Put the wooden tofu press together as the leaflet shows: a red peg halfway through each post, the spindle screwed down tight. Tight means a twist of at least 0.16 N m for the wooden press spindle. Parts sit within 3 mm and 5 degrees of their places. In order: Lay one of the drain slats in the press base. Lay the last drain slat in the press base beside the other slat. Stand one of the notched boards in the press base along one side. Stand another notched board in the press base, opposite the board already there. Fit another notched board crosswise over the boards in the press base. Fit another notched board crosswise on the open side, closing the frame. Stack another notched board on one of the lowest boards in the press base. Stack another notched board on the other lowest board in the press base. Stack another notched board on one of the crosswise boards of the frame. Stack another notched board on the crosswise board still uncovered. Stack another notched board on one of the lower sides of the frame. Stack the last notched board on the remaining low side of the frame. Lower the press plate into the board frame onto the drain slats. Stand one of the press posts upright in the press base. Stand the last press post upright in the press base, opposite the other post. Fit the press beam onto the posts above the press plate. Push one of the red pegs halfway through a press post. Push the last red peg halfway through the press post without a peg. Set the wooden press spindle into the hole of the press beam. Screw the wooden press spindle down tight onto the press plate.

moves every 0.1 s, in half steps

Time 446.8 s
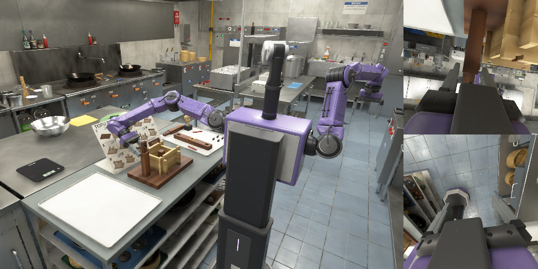C525 R712613557500600500585500447094e643554510 L426663537574552456552499586050e463603577

L467492521507502509500
L467490525511506509500
L474490526514508508500e502504505
L482492527521512507500
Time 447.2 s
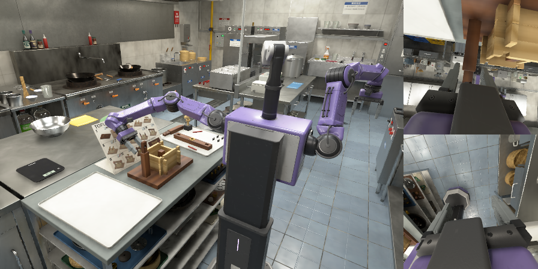C525 R712613557500600500585500447094e643554510 L420661542569559458555496583050e462604577

L489494526525514507500
L495494526529518504500
L500494526531520504500
L501494529533520503500
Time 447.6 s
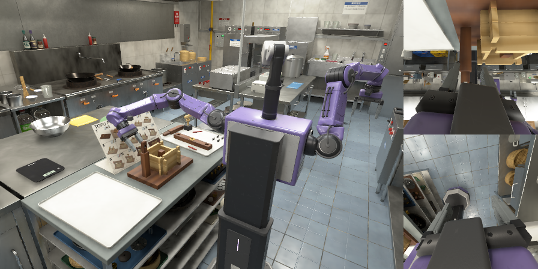C525 R712613557500600500585500447094e643554510 L419660547563568462564483575050e465601579

L502494531534520506500
L503494534534520506500
L503492534533520505500
L504492536533520505500
